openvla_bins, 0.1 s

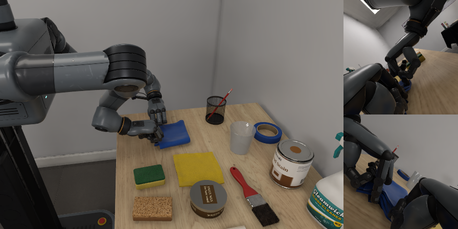R -58 102 972, 41 71 57, 90 -43 -11, 0, tips 35 50 87, 23 43 122, 6 44 75, -13 41 66. L -62 63 1037, 13 99 4, -21 -1 98, 0, tips 26 -44 83, 25 -59 127, 6 -44 75, -13 -40 67. Camera 642, 0 -83 -55

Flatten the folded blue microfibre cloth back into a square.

129 129 126 128 128 128 0 128 128 128 128 128 128 128 128 128 128 128 128 128 128 128 128 128 128 0 127 128 127 127 133 127 128 128 128 128 128 128
